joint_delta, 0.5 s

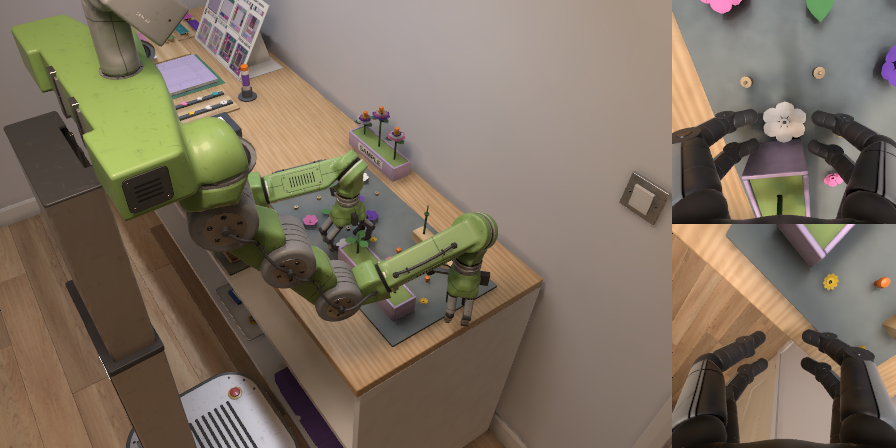R joints 19 36 -14 91 119 149 56, 547 -358 85, 0 0 -100, 72 69 0, 40, tips 18 -28 147, 18 28 146, -18 28 147, -18 -28 146. L joints -24 2 41 56 136 125 -30, 498 10 30, 0 0 -100, 98 -17 0, 54, tips 18 36 136, 18 -35 135, -18 -35 136, -18 35 136. Torso joints 762. Base. Camera -178 -898 1180, 42 59 -69, 82 -57 0

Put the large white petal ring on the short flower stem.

R500500500500500500500501t500501500i500500500m500500500r500500500 L500512467495525456525499t500500499i500501498m500501498r500499498 B500500500
